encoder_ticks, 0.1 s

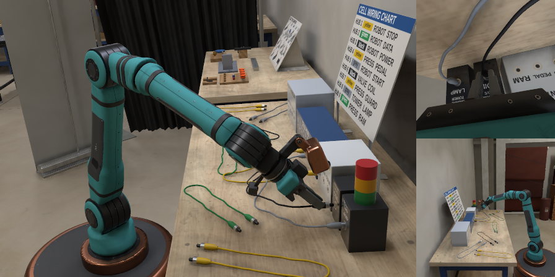R joints 38 13 96 44 44 -68, 782 -422 63, 70 7 -71, -9 100 0, 13. Base. Camera 674 -1350 608, -14 92 -37, 99 12 -8
2478,2195,3140,2549,2550,1272,13,0,0,2048

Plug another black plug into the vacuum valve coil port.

2475,2198,3135,2547,2550,1276,0,0,0,2048
